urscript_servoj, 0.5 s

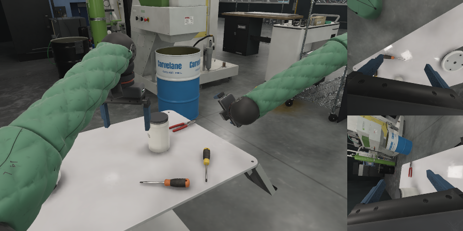R joints 126 26 -126 114 50 -88 -2, 840 -122 281, 81 -43 -40, -55 -30 -78, 110. L joints 113 48 -93 92 106 -103 2, 809 300 361, -1 0 -100, 69 73 0, 110. Torso joints 611. Camera 220 523 695, 75 -49 -45, -55 -83 -2
servoj([2.1978, 0.4549, -2.1940, 1.9928, 0.8658, -1.5276, -0.0397]) # right
rq_move(0) # right
servoj([1.9663, 0.8360, -1.6313, 1.6078, 1.8442, -1.7893, 0.0382]) # left
rq_move(0) # left
set_torso([0.611])

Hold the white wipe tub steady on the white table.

servoj([2.1022, 0.4609, -2.2202, 1.9644, 0.5532, -1.4199, -0.2420]) # right
servoj([1.9370, 0.7941, -1.6275, 1.5539, 1.8238, -1.7724, -0.1116]) # left
